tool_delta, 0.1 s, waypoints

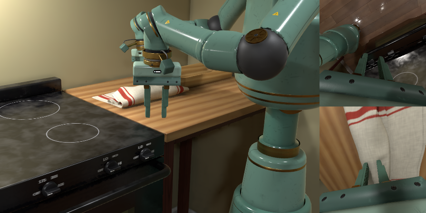R -36 404 1525, 10 99 -10, -67 14 73, 22. L -2 335 972, 0 100 0, -100 0 -4, 28. Base. Camera 472, 1 31 95, 100 -2 0

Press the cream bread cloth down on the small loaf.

R499503501500500500499 L500500500500499502500 B500500500
